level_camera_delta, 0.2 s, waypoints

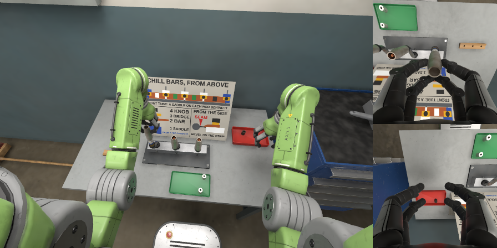R 324 614 342, 0 100 0, -100 0 8, 40, tips 18 -28 147, 18 28 147, -18 28 146, -18 -28 146. L -163 604 405, 0 100 0, -100 0 9, 22, tips 19 18 146, 18 -20 146, -18 -5 146, -18 5 146. Base. Head 5 55. Camera 1638, 0 82 57, 100 0 0

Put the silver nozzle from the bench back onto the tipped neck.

Rt500500500i500500500m500500500r500500500 L499506500500500500485t500483493i500525489m500525485r500475485 B500500500 E500500
